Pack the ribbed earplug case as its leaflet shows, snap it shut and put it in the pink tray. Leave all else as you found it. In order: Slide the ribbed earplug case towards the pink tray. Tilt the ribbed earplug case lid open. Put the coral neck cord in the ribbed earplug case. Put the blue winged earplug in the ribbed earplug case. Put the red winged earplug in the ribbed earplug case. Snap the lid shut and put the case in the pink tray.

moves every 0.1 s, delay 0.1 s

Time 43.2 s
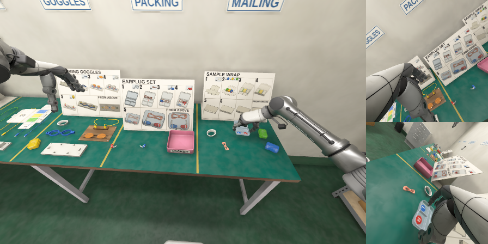C543 R577640385501598518402498518043t512511631i517595633m507547574r489545566e626593291 L398568355500600500495500400104t509510633i525388635m506387635r489387631e350570276 E503543

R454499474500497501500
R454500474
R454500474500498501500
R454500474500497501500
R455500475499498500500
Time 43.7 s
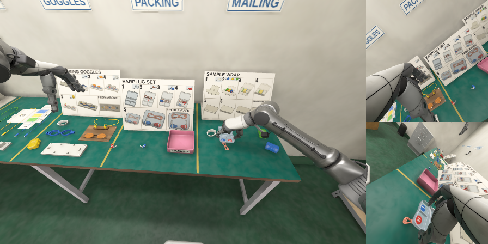C543 R551639371500598518401498514043t512511631i517595633m507547574r489545566e624599289 L398568356500600500495500400104t509510633i525388635m506387635r489387631e350570276 E503543

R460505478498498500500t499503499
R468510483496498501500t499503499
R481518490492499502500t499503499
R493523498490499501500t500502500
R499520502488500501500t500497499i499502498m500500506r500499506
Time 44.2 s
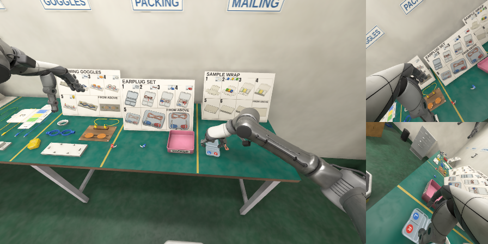C543 R533643361500599513401498511038t513514630i517589633m507547574r489545566e617605292 L398568356500600500495500400104t509510633i525388635m506387635r489387631e350570276 E503543

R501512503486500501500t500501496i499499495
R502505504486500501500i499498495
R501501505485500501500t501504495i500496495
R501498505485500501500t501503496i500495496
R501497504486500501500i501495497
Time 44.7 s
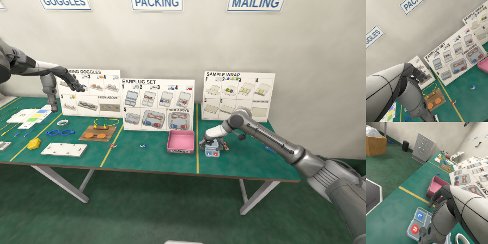C543 R532651362498599485401500511034t514516626i516586627m507547580r489544571e610604300 L398568355500600500495500400104t509510633i525388635m506387635r489387631e350570276 E503543

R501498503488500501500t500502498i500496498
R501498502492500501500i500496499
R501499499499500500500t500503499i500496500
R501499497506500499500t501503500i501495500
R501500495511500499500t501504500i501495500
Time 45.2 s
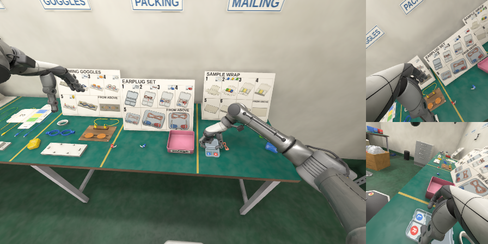C543 R532650363497595468401500510028t514519622i517578624m507547580r489544571e605601305 L398568355500600500495500400104t509510633i525388635m506387635r489387631e350570275 E503543

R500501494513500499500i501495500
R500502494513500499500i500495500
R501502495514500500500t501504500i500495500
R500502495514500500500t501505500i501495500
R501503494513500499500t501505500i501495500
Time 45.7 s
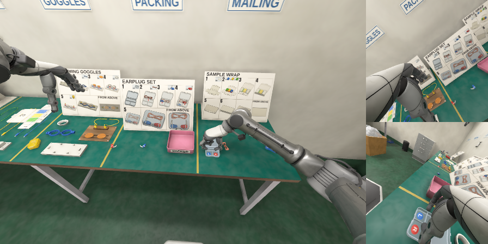C543 R532651362498600491401499510019t515523622i518571624m507547580r489544571e611604298 L398568355500600500495500400104t509510633i525388635m506387635r489387631e350570275 E503543

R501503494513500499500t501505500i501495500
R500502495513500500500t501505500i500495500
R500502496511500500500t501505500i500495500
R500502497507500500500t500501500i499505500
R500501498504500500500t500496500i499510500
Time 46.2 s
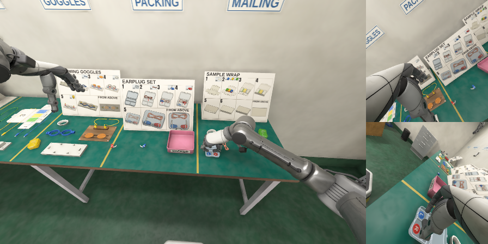C543 R532653361499599513401498510008t516531622i519564624m507547580r489544571e616609289 L398568356500600500495500400104t509510633i525388635m506387635r489387631e350570276 E503543

R501500498t498492500i498513500
Rt498490500i498512500
Rt498489501i498512501
Rt498489505i499511505
Rt497488508i500511508
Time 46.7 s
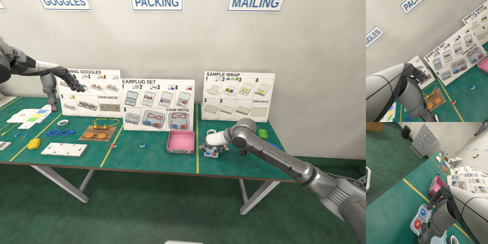C543 R532653360499598518401498510026t515522623i516581624m507547580r489544571e616610287 L398568356500600500495500400104t509510633i525388635m506387635r489387631e350570276 E503543

Rt496484510i500514511
Rt496481507i500521508
Rt496478502i501523504
Rt496476498i501529500
Rt496474496i501533498
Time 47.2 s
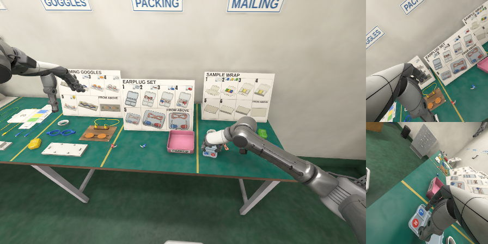C543 R532651361499598518401497510028t513519634i517579636m507547580r489544571e617609289 L398568356500600500495500400104t509510633i525388635m506387635r489387631e351570277 E503543

Rt496473496i501536496
Ri500540494
Ri500542491
Rt500499501i499506497
Rt501508503i498490502
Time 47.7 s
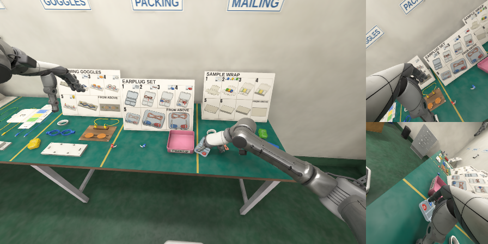C543 R532653360499598517401497510072t510494630i518617633m507547580r489544571e616610287 L398568356500600500495500400104t509510633i525388635m506387635r489387631e350570276 E503543

Rt501509503i498486503
Rt500504501i499494500
Ri500500499
Ri500500498
R501492499i500498499
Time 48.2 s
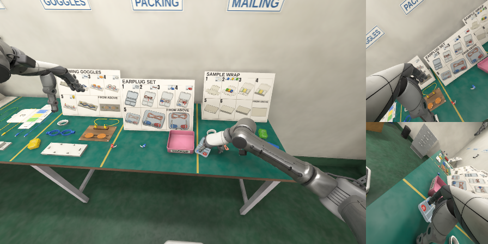C543 R532653360499598518401498510057t511502633i516603636m507547580r489544571e616610288 L398568356500600500495500400104t509510633i525388635m506387635r489387631e350570276 E503543

R501481499500499500500t500502501i500501500
R503470501500496500500t501505500i500498500
R507460504499493500500t502509497i500495500
R516461511497490499500t502510493i500490498
R525471518494488499500t502510491i500490495
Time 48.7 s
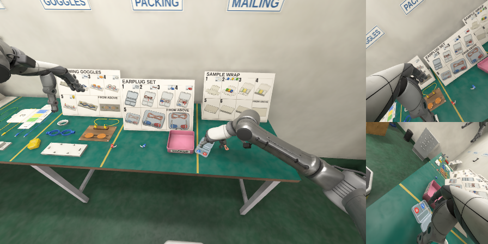C543 R533641361499598517400498505050t512507633i516599635m507547580r489544571e619603292 L398568356500600500495500400104t509510633i525388635m506387635r489387631e350570276 E503543

R532483524491487499500t502510492i500490492
R535492526490487499500t502510495i500491490
R532497523492488498500t502508497i501491493
R524500517494491498500t501505499i501490497
R514504510496495498500i500496500
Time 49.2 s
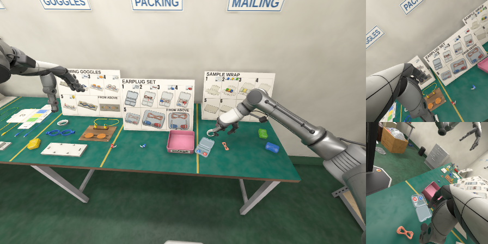C543 R547633372498600505401499484027t515522623i516584625m507547580r489544571e617589304 L398568356500600500495500400104t509510633i525388635m506387635r489387631e350570275 E503543

R507509503498498499500t500502500i500496500
R503508500t498493503i500498499
Rt499495502i501495499m500500498r500500497
Rt499497499i500499500m500500501r501500500
Rt501502498m500500501r500500501
